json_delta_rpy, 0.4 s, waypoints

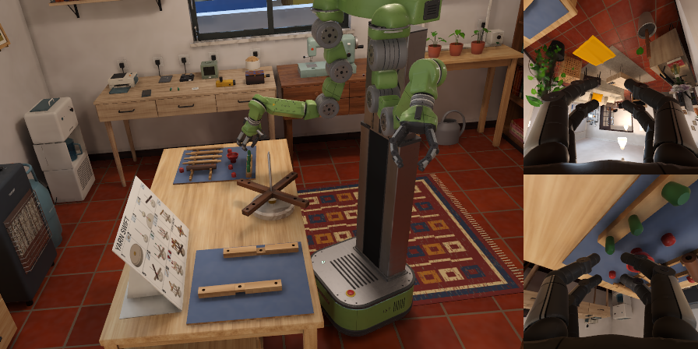R 411 -381 89, 16 -39 -91, 93 37 0, 29, tips 18 -22 146, 18 22 146, -18 22 146, -18 -22 146. L 357 672 462, 54 47 -70, -66 76 0, 37, tips 19 27 146, 18 -26 146, -18 -26 146, -18 26 147. Base. Camera 1081 1455 1032, -32 -81 -50, -91 41 -7

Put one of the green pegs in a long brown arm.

{"right": {"position": {"x": 2.1, "y": -4.8, "z": -32.9}, "rotation": {"roll": -0.1, "pitch": 0.1, "yaw": 0.4}, "thumb": {"thumb_x": 0.0, "thumb_y": -0.6, "thumb_z": 0.2}, "ring": {"ring_x": 0.0, "ring_y": -0.3, "ring_z": 0.1}}, "left": {"position": {"x": -0.1, "y": -0.1, "z": 0.1}, "thumb": {"thumb_x": 0.0, "thumb_y": -0.6, "thumb_z": -0.1}, "index": {"index_x": 0.0, "index_y": -0.1, "index_z": 0.0}, "middle": {"middle_x": 0.0, "middle_y": 0.7, "middle_z": -0.1}, "ring": {"ring_x": 0.0, "ring_y": 0.0, "ring_z": -0.1}}}
